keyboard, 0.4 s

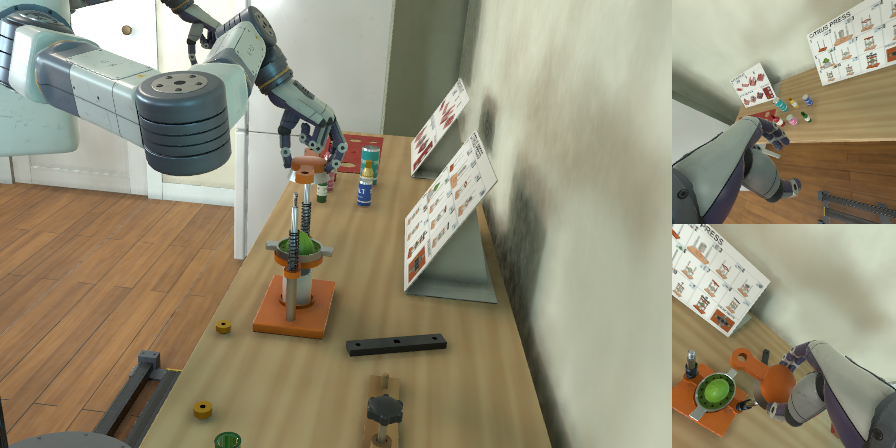R -24 314 1033, 0 100 0, 100 0 -4, 52, tips 15 13 124, 24 80 125, 6 79 125, -10 42 56, -22 41 51. L -293 254 1604, 0 100 1, -90 0 -44, 52, tips 15 -13 124, 24 -80 125, 7 -80 125, -10 -40 66, -21 -39 60. Base. Camera 636, 2 38 93, 100 -7 0

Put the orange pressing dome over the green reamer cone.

R> a7 f21 w53 e3 x14
